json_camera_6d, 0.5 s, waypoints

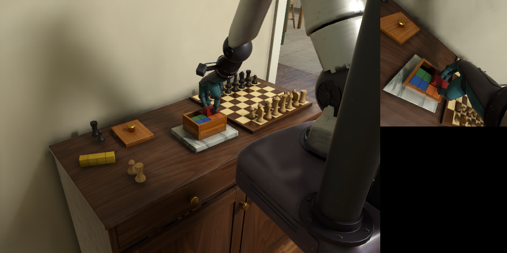R 68 -62 977, 10 86 50, -56 -36 74, 19, tips 15 29 124, 24 63 125, 7 63 125, -10 43 56, -22 41 51. Base. Camera 537, -1 -86 -51
{"arm": {"position": [0.068, -0.062, 0.977], "rotation": [-0.819, 0.358, -0.448, -0.564, -0.360, 0.743], "gripper": 0.019, "thumb": [0.015, 0.029, 0.124], "index": [0.024, 0.063, 0.125], "middle": [0.007, 0.063, 0.125], "ring": [-0.010, 0.043, 0.056], "little": [-0.022, 0.041, 0.051]}, "base": [0.000, 0.000, 0.000]}

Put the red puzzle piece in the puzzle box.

{"arm": {"position": [0.069, -0.060, 0.978], "rotation": [-0.820, 0.358, -0.447, -0.563, -0.360, 0.744], "gripper": 0.004, "thumb": [0.017, 0.044, 0.120], "index": [0.023, 0.057, 0.123], "middle": [0.006, 0.056, 0.123], "ring": [-0.010, 0.043, 0.055], "little": [-0.021, 0.041, 0.051]}, "base": [0.000, 0.000, 0.000]}
